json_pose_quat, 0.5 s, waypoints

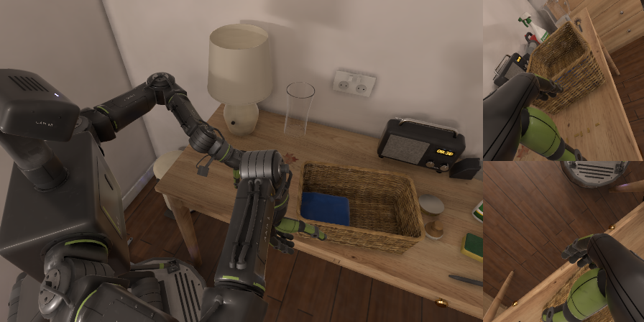R 479 -276 290, 68 -45 -59, -48 33 -81, 79, tips 14 0 124, 21 94 126, 4 94 125, -13 95 122, -27 94 107. L 489 13 140, 22 -14 -96, -82 51 -26, 96, tips 15 12 123, 21 -104 125, 4 -106 125, -13 -107 122, -28 -104 102. Camera 263 -506 863, 23 64 -73, 93 -36 -3
{"right": {"position": [0.479, -0.276, 0.290], "rotation": [0.218, -0.418, 0.786, -0.399], "gripper": 0.079, "thumb": [0.014, 0.000, 0.124], "index": [0.021, 0.094, 0.126], "middle": [0.004, 0.094, 0.125], "ring": [-0.013, 0.095, 0.122], "little": [-0.027, 0.094, 0.107]}, "left": {"position": [0.489, 0.013, 0.140], "rotation": [0.063, -0.482, 0.866, -0.116], "gripper": 0.096, "thumb": [0.015, 0.012, 0.123], "index": [0.021, -0.104, 0.125], "middle": [0.004, -0.106, 0.125], "ring": [-0.013, -0.107, 0.122], "little": [-0.028, -0.104, 0.102]}}

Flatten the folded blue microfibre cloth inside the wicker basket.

{"right": {"position": [0.478, -0.275, 0.290], "gripper": 0.080, "thumb": [0.015, 0.000, 0.124], "index": [0.021, 0.093, 0.126], "middle": [0.004, 0.095, 0.125], "ring": [-0.012, 0.095, 0.122], "little": [-0.028, 0.096, 0.107]}, "left": {"position": [0.462, 0.056, 0.203], "rotation": [0.061, -0.509, 0.852, -0.109], "thumb": [0.015, 0.013, 0.123], "index": [0.021, -0.105, 0.125], "little": [-0.028, -0.105, 0.102]}}
